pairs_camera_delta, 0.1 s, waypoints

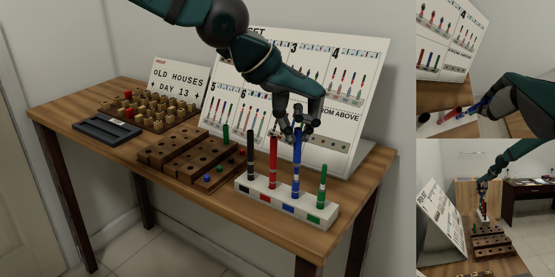R 154 -5 601, 11 88 46, 99 -14 2, 0, tips 15 36 124, 16 58 126, 7 45 63. Camera 1257, -7 -87 -48

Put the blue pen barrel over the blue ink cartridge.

position x=+1 y=+8 z=+4 rotation rx=-0.1 ry=-0.2 rz=+0.7 grip=-1 thumb thumb_x=+1 thumb_y=+14 thumb_z=-5 index index_x=+2 index_y=-13 index_z=-5 middle middle_x=+0 middle_y=+0 middle_z=+0
